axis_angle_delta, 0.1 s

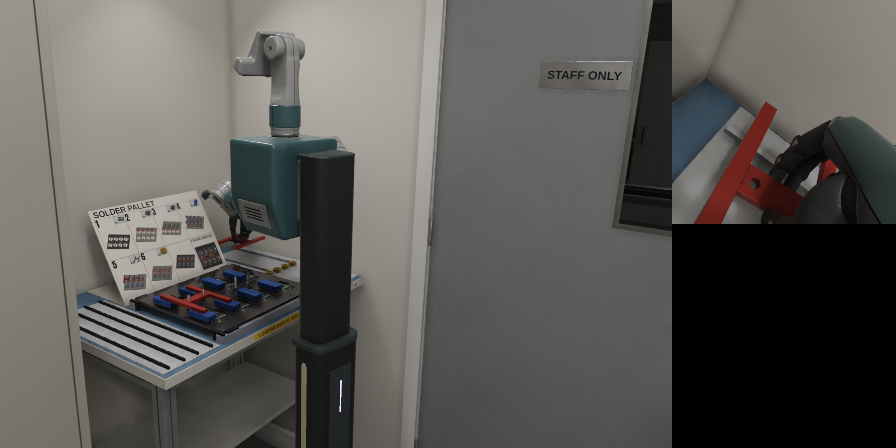R 678 -316 72, 4 1 -100, 25 -97 0, 21, tips 15 28 124, 24 63 125, 6 64 125, -10 40 59, -21 40 53. Base. Camera -973 883 669, 67 -70 -26, -72 -70 2

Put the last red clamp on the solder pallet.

position: -3.4 -0.4 1.7; rotation: 0.00 0.03 1.00 8.6; gripper: 0.6; thumb: 0.2 2.0 -0.7; index: -0.2 -1.1 -0.4; middle: 0.0 -0.9 -0.4; ring: 0.0 0.1 -0.2; little: 0.0 0.0 0.0
base: 0.0 0.0 0.0
